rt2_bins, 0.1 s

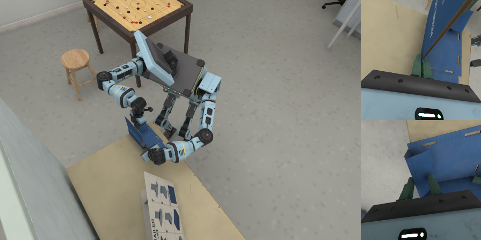R 495 -53 898, 16 -5 -99, 32 95 0, 35. L 608 76 879, -24 -66 -71, -94 33 2, 3. Base. Camera 1119 544 2251, -50 -23 -83, -48 88 4

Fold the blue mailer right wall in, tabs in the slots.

0 128 128 128 127 128 128 166 128 128 128 128 128 128 255 128 128 128
